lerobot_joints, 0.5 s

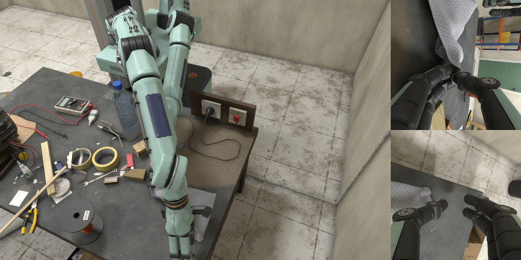R joints 39 56 -19 45 -10 53 11, 610 -837 475, 23 -25 -94, 22 -93 31, 30, tips 0 -27 176, 15 25 178, -15 25 178. L joints -56 105 19 37 52 1 94, 399 -674 443, 17 -85 -49, 13 -47 87, 0, tips 0 0 174, 15 -6 178, -15 -7 179. Torso joints 136. Camera 776 -1068 1305, -30 59 -75, 91 41 -4
{"right_j1.pos": 39.4, "right_j2.pos": 55.6, "right_j3.pos": -19.4, "right_j4.pos": 45.2, "right_j5.pos": -10.1, "right_j6.pos": 52.8, "right_j7.pos": 11.2, "right_grip.pos": 19, "right_thumb_x.pos": 0.0, "right_thumb_y.pos": -27.3, "right_thumb_z.pos": 176.5, "right_index_x.pos": 15.2, "right_index_y.pos": 24.8, "right_index_z.pos": 177.6, "right_middle_x.pos": -15.2, "right_middle_y.pos": 24.8, "right_middle_z.pos": 178.0, "left_j1.pos": -56.2, "left_j2.pos": 104.7, "left_j3.pos": 18.9, "left_j4.pos": 36.9, "left_j5.pos": 51.8, "left_j6.pos": 1.4, "left_j7.pos": 94.2, "left_grip.pos": 0, "left_thumb_x.pos": 0.0, "left_thumb_y.pos": -0.2, "left_thumb_z.pos": 174.3, "left_index_x.pos": 15.2, "left_index_y.pos": -6.1, "left_index_z.pos": 178.3, "left_middle_x.pos": -15.2, "left_middle_y.pos": -7.5, "left_middle_z.pos": 179.3, "t1.pos": 136.3}

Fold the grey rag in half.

{"right_j1.pos": 39.9, "right_j2.pos": 41.0, "right_j3.pos": -19.9, "right_j4.pos": 65.2, "right_j5.pos": -9.5, "right_j6.pos": 49.1, "right_j7.pos": 9.3, "right_grip.pos": 29, "right_thumb_x.pos": 0.0, "right_thumb_y.pos": -33.2, "right_thumb_z.pos": 176.4, "right_index_x.pos": 15.2, "right_index_y.pos": 32.2, "right_index_z.pos": 177.6, "right_middle_x.pos": -15.2, "right_middle_y.pos": 31.8, "right_middle_z.pos": 178.0, "left_j1.pos": -56.2, "left_j2.pos": 104.7, "left_j3.pos": 18.8, "left_j4.pos": 36.8, "left_j5.pos": 51.8, "left_j6.pos": 1.4, "left_j7.pos": 94.2, "left_grip.pos": 0, "left_thumb_x.pos": 0.0, "left_thumb_y.pos": -24.8, "left_thumb_z.pos": 158.5, "left_index_x.pos": 15.2, "left_index_y.pos": 17.1, "left_index_z.pos": 165.9, "left_middle_x.pos": -15.2, "left_middle_y.pos": 18.6, "left_middle_z.pos": 165.3, "t1.pos": 136.3}
